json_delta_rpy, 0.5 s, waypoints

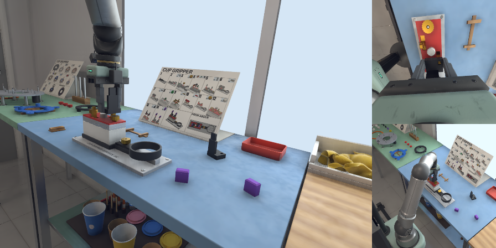R 469 256 124, 0 0 -100, 100 1 0, 44. Base. Camera 114 -286 246, 79 56 -25, 59 -80 8

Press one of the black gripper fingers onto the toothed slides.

{"arm": {"position": {"x": -0.1, "y": 0.1, "z": 1.7}, "rotation": {"roll": -0.1, "pitch": 0.2, "yaw": -0.1}, "grip": 0.31}, "base": {"forward": 0.0, "left": 0.2, "turn_left": 0.0}}
